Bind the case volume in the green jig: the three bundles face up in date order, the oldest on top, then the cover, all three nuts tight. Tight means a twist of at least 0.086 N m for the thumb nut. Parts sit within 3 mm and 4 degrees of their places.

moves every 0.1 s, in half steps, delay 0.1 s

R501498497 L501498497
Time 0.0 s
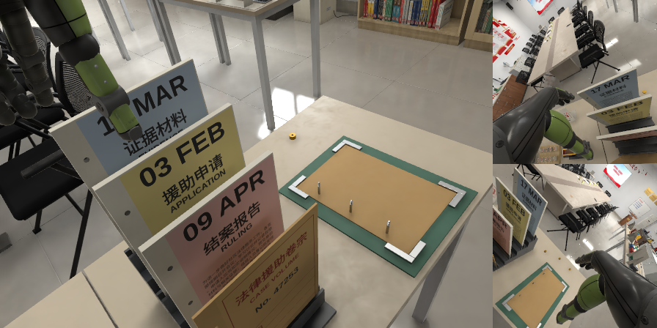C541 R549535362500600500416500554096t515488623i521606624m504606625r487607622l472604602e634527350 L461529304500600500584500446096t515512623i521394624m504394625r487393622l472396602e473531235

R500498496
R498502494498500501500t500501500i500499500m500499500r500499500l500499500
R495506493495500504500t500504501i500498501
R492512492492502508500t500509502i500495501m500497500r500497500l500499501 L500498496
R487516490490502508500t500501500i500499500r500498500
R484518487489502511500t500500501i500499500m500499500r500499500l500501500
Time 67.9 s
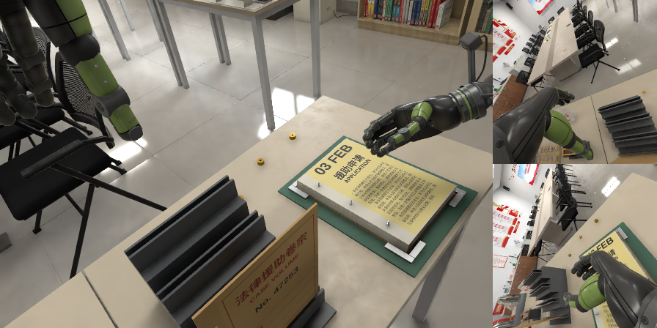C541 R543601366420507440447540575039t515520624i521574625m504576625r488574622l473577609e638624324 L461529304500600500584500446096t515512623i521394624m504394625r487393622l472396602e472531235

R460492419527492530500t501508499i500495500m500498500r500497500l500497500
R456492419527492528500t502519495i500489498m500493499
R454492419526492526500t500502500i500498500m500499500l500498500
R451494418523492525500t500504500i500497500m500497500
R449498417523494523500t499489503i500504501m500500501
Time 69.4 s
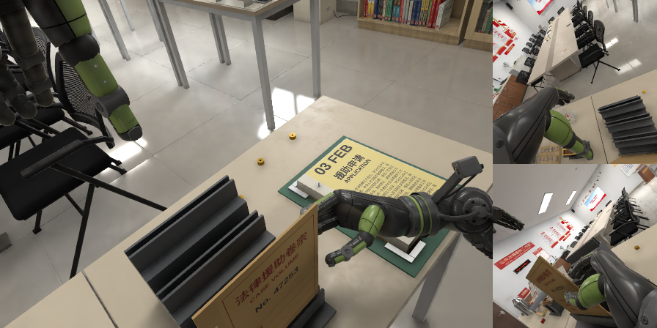C541 R506599315426500432433486573032t515523625i521570625m504571625r488571622l473573609e617641299 L461529304500600500584500446096t515512623i521394624m504394625r487393622l472396602e473531235

R487500484t500508498m500498499
R492498492t500503500m500497500r500497500
hold
R501498497
R501498497t500504500i500496500m500495500r500494500l500495500
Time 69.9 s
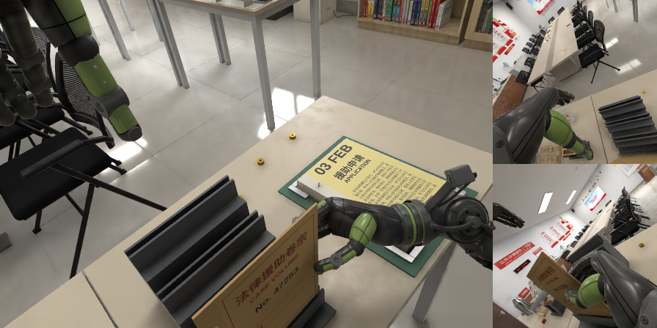C541 R504599313426500432433486573025t515527625i521567625m504567625r488568622l473570609e615641299 L461529304500600500584500446096t515512623i521394624m504394625r487393622l472396602e473531235

Rt500506500m500495500
Ri500496500m500495500r500494500l500495500
Rt500505500i500496500m500495500r500494500l500495500
Rt500505500i500496500m500495500r500494500l500495500
Rt500505500i500496500m500494500r500494500l500495500
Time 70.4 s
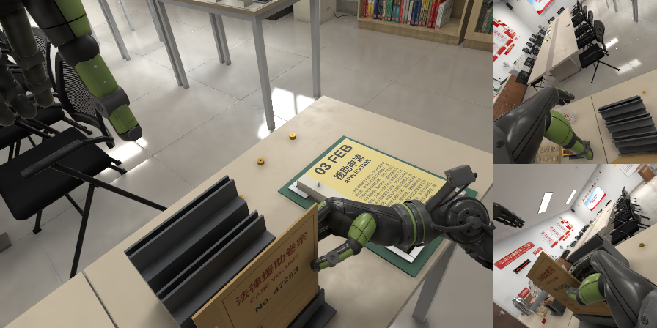C541 R504599312426500432433486573011t515534625i521561625m504560626r488558622l473562609e615641299 L461529304500600500584500446096t515512623i521394624m504394625r487393622l472396602e473531235

Rt500505500i500496500m500494500r500494500l500495500
Rt500505500i500496500m500494500r500494500l500495500
Rt500505500i500495500m500494500l500495500
Rt500505499i500495500m500498499l500495500
Rt500501499i500495500m500500499r500499499
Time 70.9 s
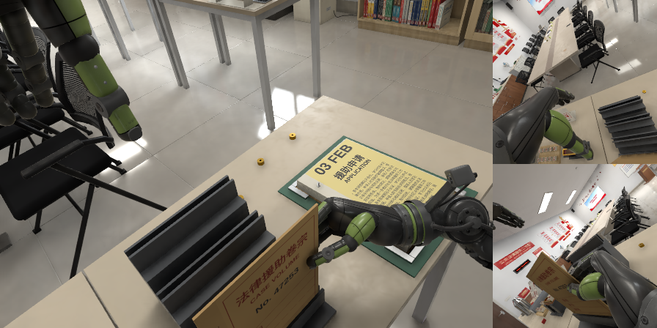C541 R504599313426500432433486573000t515539625i521555626m504553626r488552622l473555609e615641299 L461529304500600500584500446096t515512623i521394624m504394625r487393622l472396602e473531235

Rt500509497i500497499m500496498r500498499l500495500
Rt502525490i499489495m501491497r500496498
Rt505538480i498483491m501488495r501495498
Rt506541476i498479489m501487493r501494497
Rm500486492
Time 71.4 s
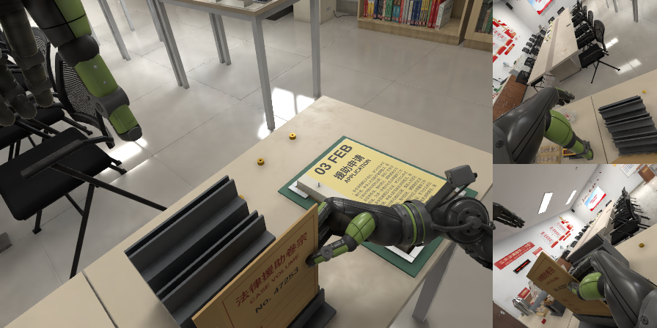C541 R504599312426500432433486573000t515541624i517554625m505552626r487551622l473550609e615641299 L461529304500600500584500446096t515512623i521394624m504394625r487393622l472396602e473531235

hold
R501498497500500500500t504539477
Rt502540476i498481490m496486492
hold
R502492499500500500500e504498509
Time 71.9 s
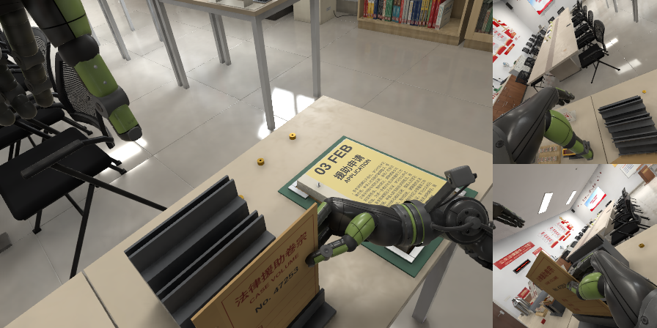C541 R504599313426500433433486573000t517542624i521554625m506552626r487550621l473550609e615641299 L461529304500600500584500446096t515512623i521394624m504394625r487393622l472396602e473531235

R502488499
R502480499e497500514
R504472498
R503468497
R503464497
